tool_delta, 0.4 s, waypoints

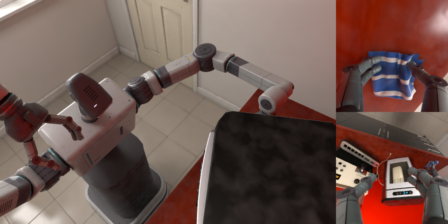R -301 506 300, 47 87 -18, 36 0 93, 69, tips 0 -44 146, 12 43 146, -12 43 147. L 322 939 587, 1 100 -1, -91 2 41, 58, tips 0 44 146, 12 -31 147, -12 -31 147. Camera 1868, -7 78 62, 100 9 0

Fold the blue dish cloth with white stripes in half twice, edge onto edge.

R500500500500500500501t500500500i500500500m500500500 L500500501500500500514t500514500i500500500m500500500
